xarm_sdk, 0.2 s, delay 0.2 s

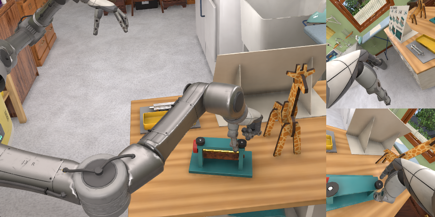R 815 -168 111, -1 1 -100, 83 56 0, 30, tips 13 18 134, 16 83 136, 7 47 80, -10 44 72. L 490 463 266, 0 0 -100, -100 0 0, 104, tips 9 10 133, 25 -112 135, 6 -113 135, -11 -113 131. Camera 510 -903 758, 10 83 -55, 98 -17 -8
right.set_servo_cartesian([815.3, -168.2, 111.2, -179.9, -0.6, 124.2])
right.set_gripper_position(248)
right.move_thumb(13.3, 18.4, 133.9)
right.move_index(16.2, 82.7, 135.7)
right.move_middle(7.1, 47.0, 79.9)
right.move_ring(-10.3, 43.5, 71.6)
left.set_servo_cartesian([489.7, 463.5, 266.3, 179.9, -0.1, -90.0])
left.set_gripper_position(850)
left.move_thumb(8.8, 9.9, 133.1)
left.move_index(24.9, -112.5, 134.8)
left.move_middle(6.5, -112.6, 135.3)
left.move_ring(-11.4, -113.3, 131.3)

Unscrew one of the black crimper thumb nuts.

right.set_servo_cartesian([815.4, -167.1, 110.8, -179.7, -0.5, 95.2])
right.set_gripper_position(245)
right.move_thumb(13.6, 18.4, 134.0)
right.move_middle(7.1, 47.0, 80.0)
right.move_ring(-10.3, 43.5, 71.8)
left.set_servo_cartesian([490.2, 463.7, 266.0, 179.8, -0.2, -90.0])
